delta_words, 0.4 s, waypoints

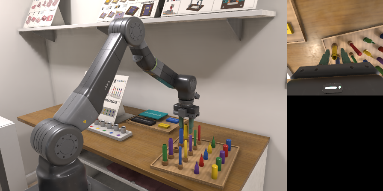R 180 461 1022, 0 100 0, 78 0 -63, 36. Base. Camera 529, -1 27 96, 100 4 0

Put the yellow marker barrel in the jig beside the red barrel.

R left 1 down 1 away 2 tipaway 0 B500500500
